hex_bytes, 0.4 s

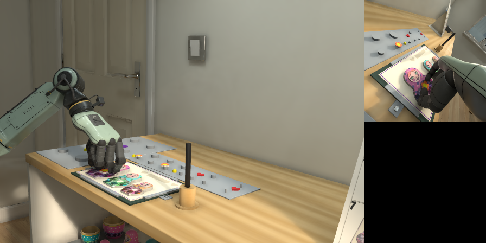R -196 329 1027, 0 100 0, 77 0 -63, 12, tips 22 34 129, 24 76 131, 8 54 79, -13 51 70. Camera 1140, 0 18 98, 100 -3 0

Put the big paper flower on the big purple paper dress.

7F77FC825800800800FFF800800800800800800800800800800800800
